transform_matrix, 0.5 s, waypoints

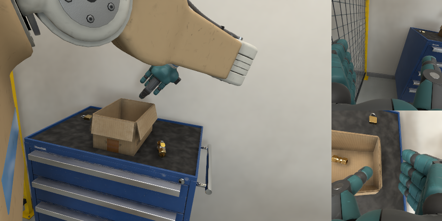R 552 -628 1164, 60 25 -76, 65 -71 28, 62, tips 0 -46 180, 43 42 183, 14 42 183, -14 42 183, -43 42 183. L 563 334 995, 70 -71 -7, -69 -70 18, 156, tips 0 97 180, 43 -93 183, 14 -93 183, -14 -93 183, -43 -93 183. Camera -247 -195 1381, 78 -54 -32, -53 -84 11
right matrix: 0.468 0.647 0.602 0.552 0.660 -0.709 0.249 -0.628 0.588 0.281 -0.759 1.164; gripper: 0.062; thumb: 0.000 -0.046 0.180; index: 0.043 0.042 0.183; middle: 0.014 0.042 0.183; ring: -0.014 0.042 0.183; little: -0.043 0.042 0.183
left matrix: 0.179 -0.691 0.700 0.563 0.077 -0.699 -0.711 0.334 0.981 0.181 -0.072 0.995; gripper: 0.156; thumb: 0.000 0.097 0.180; index: 0.043 -0.093 0.183; middle: 0.014 -0.093 0.183; ring: -0.014 -0.093 0.183; little: -0.043 -0.093 0.183

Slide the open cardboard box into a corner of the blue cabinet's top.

right matrix: 0.466 0.646 0.604 0.560 0.664 -0.707 0.244 -0.621 0.585 0.287 -0.758 1.136; gripper: 0.048; thumb: 0.000 -0.039 0.180; index: 0.043 0.034 0.183; middle: 0.014 0.034 0.183; ring: -0.014 0.034 0.183; little: -0.043 0.034 0.183
left matrix: 0.178 -0.692 0.700 0.563 0.078 -0.699 -0.711 0.334 0.981 0.181 -0.071 0.996
